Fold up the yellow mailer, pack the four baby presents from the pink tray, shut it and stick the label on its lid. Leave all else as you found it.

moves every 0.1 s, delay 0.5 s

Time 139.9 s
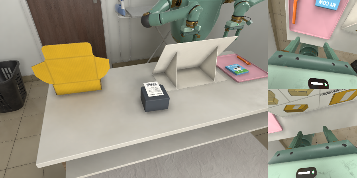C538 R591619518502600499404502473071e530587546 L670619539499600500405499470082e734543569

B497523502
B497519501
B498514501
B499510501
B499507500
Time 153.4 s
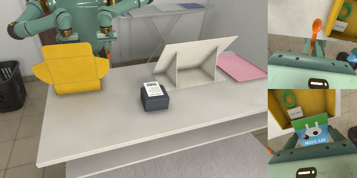C538 R409619483501600499401501485099e340584490 L462619493499600500402499481013e520548533

R501503475500499500500
R501506473
R501510472499499500500e511515504
R502514471
R503520471
R503526473
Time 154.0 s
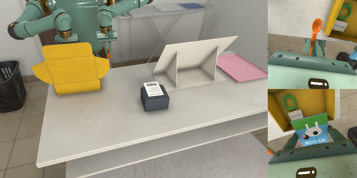C538 R409619477501600500401501484099e341584490 L462619493499600500402499481013e520548533

R502531483
R500533493
R499531498
R499528500e502520510
R500524500e503518509
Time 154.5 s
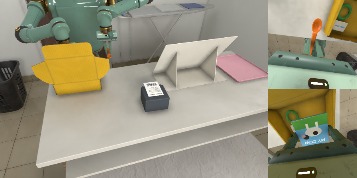C538 R410628461501600500401501483099e349593493 L462619493499600500402499481013e520548533

R500521501
R500515501
R500510501
R500506500
R500504500
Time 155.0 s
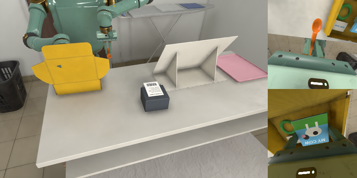C538 R410645458501600499401501483099e352604498 L462619493499600500402499481013e520548533

hold
hold
hold
hold
hold
